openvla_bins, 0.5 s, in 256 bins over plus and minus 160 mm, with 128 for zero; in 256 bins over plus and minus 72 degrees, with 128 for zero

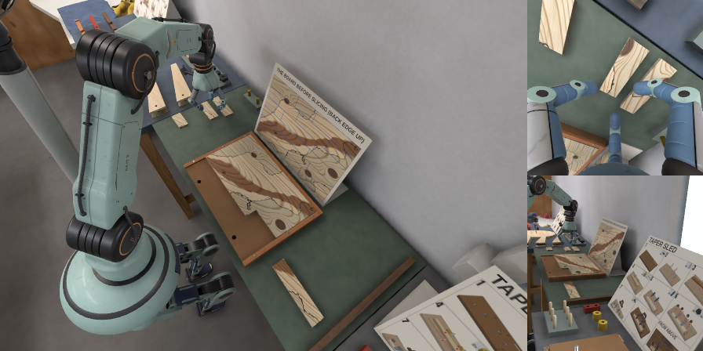R -200 -266 937, -3 57 82, 83 -45 34, 57, tips 0 -37 139, 31 19 139, -32 19 139. Base. Camera 693, 0 -54 -84

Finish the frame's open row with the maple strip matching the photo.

122 127 155 128 128 128 103 128 128 128 128 128 128 128 128 128 128 128 128
